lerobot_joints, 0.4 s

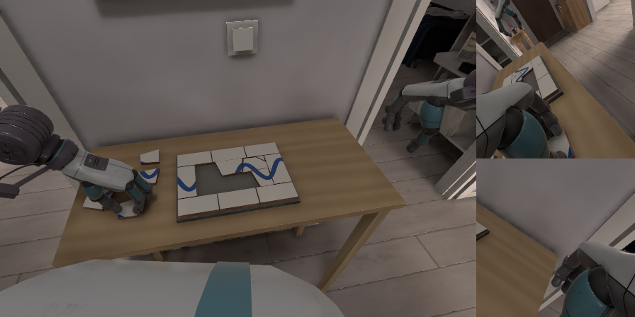R joints 34 114 -25 110 110 -25 -4, 614 -575 147, 1 0 -100, 98 21 1, 56, tips 21 20 153, 30 96 155, 6 96 155. L joints 133 56 -124 136 75 -32 3, 472 80 28, 0 0 -100, -19 98 0, 27, tips 22 -35 153, 30 -80 154, 6 -84 154. Torso joints 380. Camera 153 -208 525, 70 4 -71, 4 -100 -1
{"right_j1.pos": 33.8, "right_j2.pos": 113.9, "right_j3.pos": -24.9, "right_j4.pos": 110.1, "right_j5.pos": 110.0, "right_j6.pos": -25.2, "right_j7.pos": -4.5, "right_grip.pos": 47, "right_thumb_x.pos": 21.3, "right_thumb_y.pos": 19.7, "right_thumb_z.pos": 153.2, "right_index_x.pos": 29.6, "right_index_y.pos": 96.0, "right_index_z.pos": 154.9, "right_middle_x.pos": 5.7, "right_middle_y.pos": 96.3, "right_middle_z.pos": 154.7, "left_j1.pos": 132.7, "left_j2.pos": 56.5, "left_j3.pos": -124.2, "left_j4.pos": 136.3, "left_j5.pos": 74.8, "left_j6.pos": -31.6, "left_j7.pos": 2.5, "left_grip.pos": 23, "left_thumb_x.pos": 21.6, "left_thumb_y.pos": -34.9, "left_thumb_z.pos": 152.7, "left_index_x.pos": 30.0, "left_index_y.pos": -80.2, "left_index_z.pos": 154.1, "left_middle_x.pos": 5.9, "left_middle_y.pos": -84.4, "left_middle_z.pos": 154.2, "t1.pos": 380.3}

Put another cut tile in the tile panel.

{"right_j1.pos": 33.8, "right_j2.pos": 113.9, "right_j3.pos": -24.9, "right_j4.pos": 110.1, "right_j5.pos": 110.0, "right_j6.pos": -25.2, "right_j7.pos": -4.5, "right_grip.pos": 47, "right_thumb_x.pos": 21.4, "right_thumb_y.pos": 19.5, "right_thumb_z.pos": 153.2, "right_index_x.pos": 29.6, "right_index_y.pos": 96.2, "right_index_z.pos": 154.9, "right_middle_x.pos": 5.7, "right_middle_y.pos": 96.4, "right_middle_z.pos": 154.7, "left_j1.pos": 133.2, "left_j2.pos": 56.6, "left_j3.pos": -124.0, "left_j4.pos": 136.5, "left_j5.pos": 75.4, "left_j6.pos": -31.9, "left_j7.pos": 2.4, "left_grip.pos": 11, "left_thumb_x.pos": 22.7, "left_thumb_y.pos": -44.5, "left_thumb_z.pos": 150.5, "left_index_x.pos": 30.0, "left_index_y.pos": -76.1, "left_index_z.pos": 153.1, "left_middle_x.pos": 5.9, "left_middle_y.pos": -80.9, "left_middle_z.pos": 152.9, "t1.pos": 380.3}
